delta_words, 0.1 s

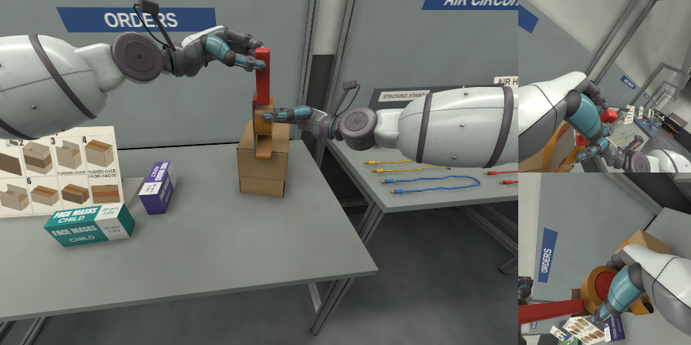R 30 235 578, -100 0 10, 9 34 93, 101, tips 19 -2 154, 30 119 155, 6 119 155. L 1 79 530, 96 26 -7, -14 25 -96, 34, tips 21 -28 153, 29 -83 155, 6 -81 154. Base. Head 0 38. Camera 565, 0 62 79, 100 0 0

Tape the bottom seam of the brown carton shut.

R up 1 tipaway 0 close 14t503524503i499482502m500488500 L right 0 open 21t500511500i501489500m500487500 B500500500 E501500
